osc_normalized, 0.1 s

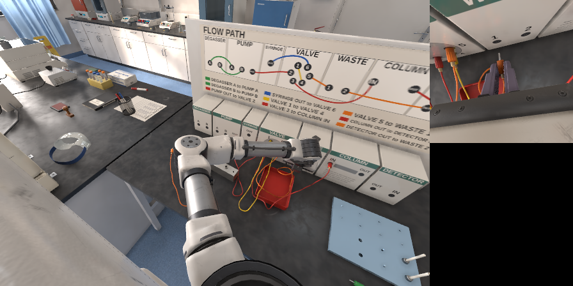R 819 -27 76, 50 -1 -87, -1 -100 0, 11. Base. Head 30 44. Camera 241 41 660, 62 36 -69, 50 -87 0

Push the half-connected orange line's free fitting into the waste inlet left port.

[0.023, -0.005, -0.033, 0.000, 0.000, 0.000, 1.00, 0.000, 0.000, 0.000, 0.000, 0.000]
